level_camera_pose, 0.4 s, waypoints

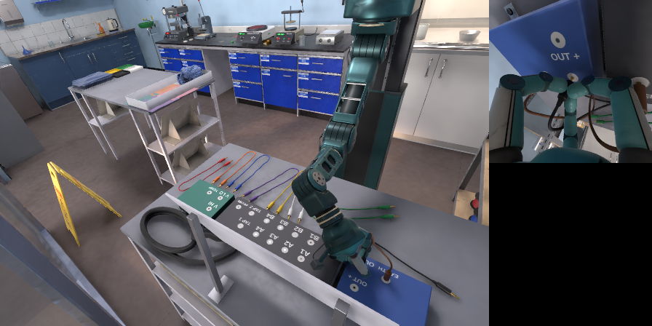R 219 609 340, 47 87 -14, -8 20 98, 6, tips 0 -14 137, 4 2 131, -13 8 136. Base. Camera 1503, -7 60 79, 99 12 0
R555652335547587486492520598006t500500500i500500500m500500500 B500500500

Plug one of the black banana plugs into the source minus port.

R554655335547587487491519598000t500511493i497498498m513492491
